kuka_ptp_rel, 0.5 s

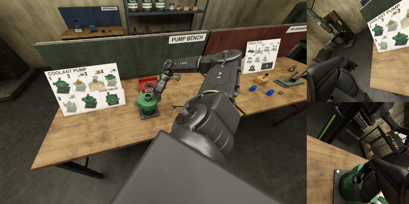R joints 37 97 -62 87 -40 76 55, 340 -483 122, 16 9 -98, -13 99 7, 9, tips 14 22 91, 15 51 92, 6 37 62, -9 34 55, -18 33 49. L joints 104 37 -91 105 68 -81 69, 559 102 305, 0 0 -100, -100 0 0, 81, tips 13 10 103, 18 -89 104, 3 -90 105, -11 -90 102, -24 -88 86. Torso joints 750. Base. Head -56 48. Camera 98 -67 599, 38 -56 -74, -83 -56 0

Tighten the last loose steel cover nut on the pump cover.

R: PTP_REL {A1 -0.58, A2 2.23, A3 -1.40, A4 2.21, A5 2.78, A6 -5.12, A7 3.47}
R: GRIP(0.0)
R: SET_thumb({thumb_x 1.3, thumb_y 9.5, thumb_z -3.0})
R: SET_index({index_x 1.8, index_y -6.0, index_z -4.4})
R: SET_middle({middle_x 0.0, middle_y 0.2, middle_z -4.0})
R: SET_ring({ring_x 0.0, ring_y 0.6, ring_z -2.1})
R: SET_little({little_x 0.2, little_y 0.0, little_z -1.5})
L: PTP_REL {A1 0.01, A2 0.04, A3 0.01, A4 0.09, A5 -0.01, A6 -0.02, A7 0.04}
